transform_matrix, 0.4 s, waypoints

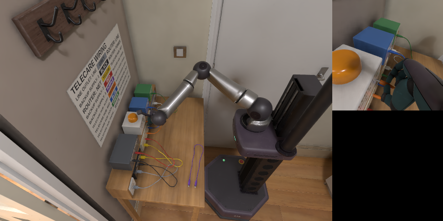R 658 -21 952, 42 0 -91, 0 -100 0, 0, tips 18 36 106, 19 55 108, 7 45 62, -10 43 56, -22 42 51. Base. Camera 394 685 1845, 14 -67 -73, -99 -13 -6
matrix: 0.909 0.002 0.416 0.658 0.003 -1.000 -0.002 -0.021 0.416 0.003 -0.909 0.952; gripper: 0.000; thumb: 0.018 0.036 0.106; index: 0.019 0.055 0.108; middle: 0.007 0.045 0.062; ring: -0.010 0.043 0.056; little: -0.022 0.042 0.051
base: 0.000 0.000 0.000

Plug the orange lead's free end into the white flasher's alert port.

matrix: 0.909 0.002 0.417 0.661 0.003 -1.000 -0.002 -0.021 0.417 0.003 -0.909 0.954; thumb: 0.019 0.043 0.103; index: 0.021 0.047 0.103; middle: 0.007 0.045 0.063; ring: -0.011 0.043 0.056; little: -0.021 0.042 0.051
